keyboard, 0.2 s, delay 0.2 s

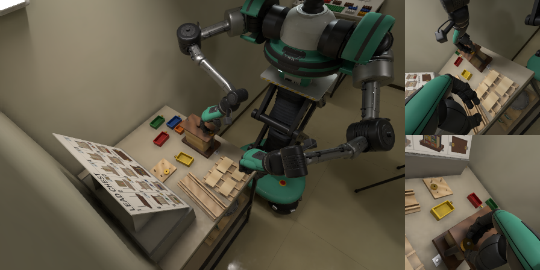R -31 733 612, -1 100 -1, -97 -1 25, 15, tips 12 32 124, 23 63 125, 7 60 125, -10 43 56, -22 42 51. L 107 652 357, -7 100 -6, 58 0 -81, 13, tips 15 -33 124, 24 -61 125, 7 -61 125, -10 -40 66, -21 -39 60. Base. Camera 1672, -7 78 63, 100 9 0

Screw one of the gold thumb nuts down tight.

R> z5 thumb 0 -2 0 index 0 3 0 middle 0 2 0
